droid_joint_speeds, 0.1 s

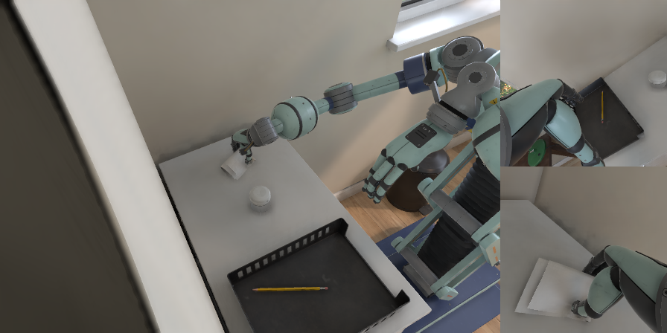R joints 52 38 -38 71 11 -102 87, 639 -478 18, 2 -7 -100, 18 -98 7, 36, tips 15 21 125, 21 72 125, 4 72 125, -12 72 122. L joints 100 17 -67 105 67 -109 79, 504 -3 314, 0 0 -100, -100 0 0, 96, tips 15 12 123, 21 -106 124, 4 -106 125, -13 -107 122. Torso joints 409. Camera 917 274 844, -25 -62 -74, -89 44 -7

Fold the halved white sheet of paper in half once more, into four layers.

[-0.01, 0.03, 0.02, 0.07, -0.01, -0.01, 0.02, 0.46, 0.000, 0.000, 0.000, 0.000, -0.013, 0.000, 0.000, -0.013, 0.000, 0.000, -0.016, 0.000, 0.00, 0.00, 0.00, 0.00, 0.00, 0.00, 0.00, 0.00, 0.000, 0.000, 0.000, 0.000, 0.000, 0.000, 0.000, 0.000, 0.000, 0.000, 0.000, 0.000, 0.000]
